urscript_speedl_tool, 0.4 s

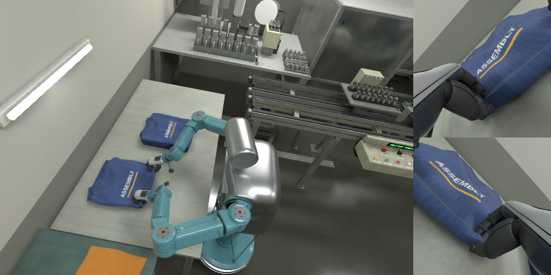R -181 1199 805, -15 99 1, -98 -15 9, 14, tips 16 30 125, 21 60 126, 4 58 125. L -213 1198 594, -15 99 3, 97 15 -18, 12, tips 15 -32 125, 22 -58 126, 4 -60 126. Base. Camera 1219, 9 73 68, 99 -13 0

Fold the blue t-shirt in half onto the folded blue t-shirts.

speedl(in_tool([0.000, 0.002, 0.000, 0.00, 0.00, 0.00]), a=5) # right
rq_move(254) # right
set_thumb([0.000, -0.009, 0.000]) # right
set_index([0.000, 0.000, 0.000]) # right
set_middle([0.000, -0.013, 0.003]) # right
speedl(in_tool([-0.001, -0.002, -0.001, 0.00, 0.00, 0.00]), a=5) # left
rq_move(255) # left
set_thumb([-0.001, 0.007, 0.000]) # left
set_index([-0.001, -0.001, 0.001]) # left
set_middle([0.000, 0.015, -0.001]) # left
set_base([0.000, 0.000, 0.000])
